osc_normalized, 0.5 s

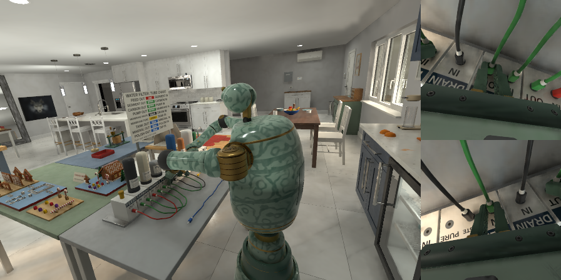R 614 -192 73, 49 13 -86, 1 99 15, 13. L 613 -70 70, 49 -14 -86, 0 99 -16, 13. Base. Camera -144 839 654, 42 -87 -27, -91 -42 -8

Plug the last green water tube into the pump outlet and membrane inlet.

[-0.010, 0.002, 0.004, 0.003, -0.010, 0.013, 0.56, -0.006, -0.007, 0.005, 0.007, -0.013, 0.001, 0.56, 0.000, 0.000, 0.000]
